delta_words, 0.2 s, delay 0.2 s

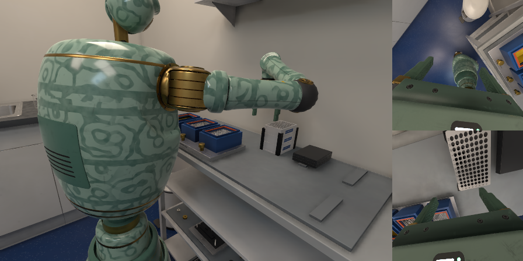R 296 233 871, -1 100 0, 60 0 -80, 97. L -349 181 1099, 0 100 1, 96 0 -26, 110. Base. Camera 400, 0 33 94, 100 -1 0

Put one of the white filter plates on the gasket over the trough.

R right 72 down 11 away 1 tipright 1 open 1 B500500500
